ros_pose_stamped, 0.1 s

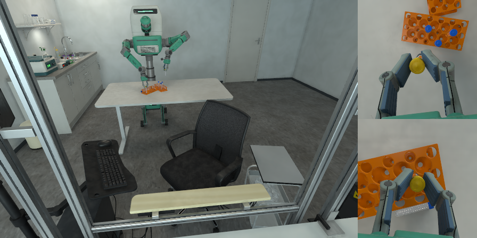R 667 -33 829, 35 14 -92, 37 -93 0, 16. L 542 217 997, 28 -26 -92, -70 -72 -1, 15. Base. Camera 2922 170 1607, -87 8 -49, 10 100 -2
right_pose: {position: {x: 0.6669, y: -0.0330, z: 0.8291}, orientation: {x: -0.964, y: -0.182, z: -0.191, w: 0.038}}
right_gripper: {position: 0.0158}
left_pose: {position: {x: 0.5420, y: 0.2174, z: 0.9968}, orientation: {x: 0.909, y: -0.370, z: 0.181, w: 0.071}}
left_gripper: {position: 0.0151}
base: {forward: 0.0000, left: 0.0000, turn_left: 0.000}

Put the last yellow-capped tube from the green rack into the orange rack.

right_pose: {position: {x: 0.6665, y: -0.0328, z: 0.8282}, orientation: {x: -0.964, y: -0.182, z: -0.190, w: 0.038}}
right_gripper: {position: 0.0441}
left_pose: {position: {x: 0.5421, y: 0.2175, z: 0.9967}, orientation: {x: 0.909, y: -0.370, z: 0.181, w: 0.071}}
left_gripper: {position: 0.0000}
base: {forward: 0.0000, left: -0.0001, turn_left: 0.000}
